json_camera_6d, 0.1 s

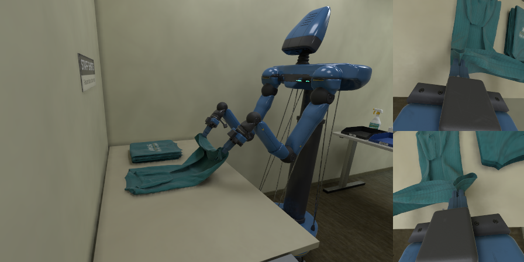R 52 26 1332, -54 82 -15, -34 -5 94, 3. L 147 103 1072, -66 74 15, -32 -46 83, 3. Base. Camera 571, 3 -96 -27
{"right": {"position": [0.052, 0.026, 1.332], "rotation": [-0.767, -0.563, -0.309, -0.340, -0.052, 0.939], "gripper": 0.003}, "left": {"position": [0.147, 0.103, 1.072], "rotation": [-0.682, -0.494, -0.539, -0.322, -0.460, 0.828], "gripper": 0.003}, "base": [0.000, 0.000, 0.000]}

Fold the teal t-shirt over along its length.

{"right": {"position": [0.053, 0.025, 1.332], "rotation": [-0.766, -0.564, -0.309, -0.340, -0.052, 0.939], "gripper": 0.001}, "left": {"position": [0.148, 0.102, 1.072], "rotation": [-0.682, -0.495, -0.539, -0.321, -0.460, 0.828], "gripper": 0.001}, "base": [0.000, 0.000, 0.000]}
